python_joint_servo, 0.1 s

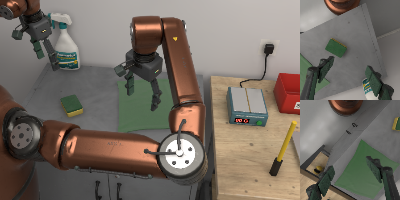R joints -50 88 81 115 -72 103 -132, 310 -484 223, 18 4 -98, 53 84 13, 87. L joints 112 31 -66 107 103 -94 63, 483 -111 222, 15 -4 -99, 61 79 6, 87. Torso joints 355. Camera -507 -577 897, 77 6 -64, 10 -99 2
right.servo_j([-0.875, 1.537, 1.414, 2.000, -1.257, 1.797, -2.302])
right.gripper.move(0.087)
left.servo_j([1.956, 0.546, -1.145, 1.871, 1.806, -1.632, 1.107])
left.gripper.move(0.087)
torso.move(0.355)

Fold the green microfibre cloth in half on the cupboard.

right.servo_j([-0.863, 1.416, 1.362, 1.986, -1.329, 1.684, -2.081])
right.gripper.move(0.060)
left.servo_j([1.957, 0.448, -1.165, 1.938, 1.669, -1.584, 0.833])
left.gripper.move(0.060)
